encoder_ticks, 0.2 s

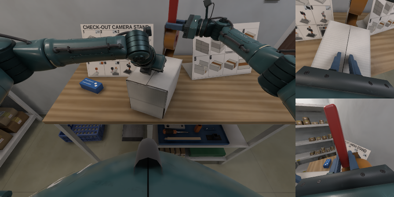R joints 83 23 -76 36 -14 55 83, 719 -96 1171, 38 92 -1, 91 -38 14, 22. L joints 91 21 -90 101 54 -69 65, 547 -27 1054, 62 -26 -74, -39 -92 0, 24. Torso joints 428. Base. Head 0 48. Camera 108 1 1354, 67 0 -74, 0 -100 0
2989,2309,1184,2458,1888,2677,2996,22,3082,2282,1022,3193,2657,1268,2784,24,428,0,0,2048,2049,2595

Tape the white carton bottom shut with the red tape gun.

2992,2294,1184,2441,1886,2677,2993,0,3078,2281,1020,3188,2659,1270,2782,24,428,0,0,2048,2049,2594
